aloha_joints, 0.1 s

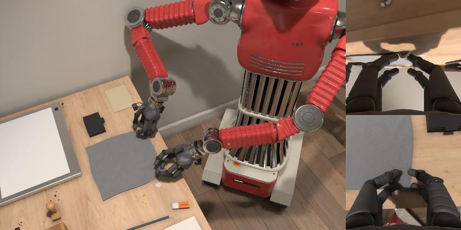R joints 25 76 -42 125 -148 79 8, 442 -463 645, 35 -36 -86, -72 -69 0, 18, tips 18 -16 147, 18 18 147, -18 25 147, -18 -18 146. L joints 68 -11 -86 56 43 -26 -72, 593 -311 648, 40 -72 -57, 87 49 0, 17, tips 18 15 147, 18 -18 146, -18 -18 146, -18 18 146. Torso joints 271. Camera 1215 30 1793, -59 -26 -76, -35 93 -4
[1.193, -0.189, -1.507, 0.979, 0.749, -0.458, -1.261, 0.14, 0.018, 0.015, 0.147, 0.018, -0.018, 0.146, -0.018, -0.018, 0.146, -0.018, 0.018, 0.146, 0.437, 1.324, -0.730, 2.177, -2.588, 1.375, 0.132, 0.14, 0.018, -0.016, 0.147, 0.018, 0.018, 0.147, -0.018, 0.025, 0.147, -0.018, -0.018, 0.146, 0.271]

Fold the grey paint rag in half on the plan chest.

[1.184, -0.193, -1.505, 0.983, 0.725, -0.466, -1.247, 0.07, 0.018, 0.009, 0.147, 0.018, -0.015, 0.147, -0.018, -0.013, 0.146, -0.018, 0.013, 0.146, 0.444, 1.304, -0.733, 2.166, -2.595, 1.382, 0.126, 0.07, 0.018, -0.011, 0.147, 0.018, 0.013, 0.147, -0.018, 0.020, 0.147, -0.018, -0.014, 0.147, 0.270]
